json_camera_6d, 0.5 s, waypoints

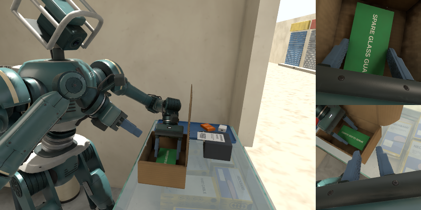R -67 69 562, 62 54 57, 51 27 -82, 30. L 35 198 782, -12 95 -30, -99 -8 15, 73. Base. Camera 466, 3 -95 -30
{"right": {"position": [-0.067, 0.069, 0.562], "rotation": [0.593, -0.798, 0.106, 0.509, 0.269, -0.818], "gripper": 0.030}, "left": {"position": [0.035, 0.198, 0.782], "rotation": [-0.115, -0.315, -0.942, -0.986, -0.077, 0.147], "gripper": 0.073}, "base": [0.000, 0.000, 0.000]}

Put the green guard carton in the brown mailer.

{"right": {"position": [-0.067, 0.070, 0.562], "rotation": [0.593, -0.798, 0.106, 0.509, 0.270, -0.818], "gripper": 0.030}, "left": {"position": [0.034, 0.222, 0.788], "rotation": [-0.115, -0.314, -0.942, -0.987, -0.074, 0.146], "gripper": 0.064}, "base": [0.000, 0.000, 0.000]}
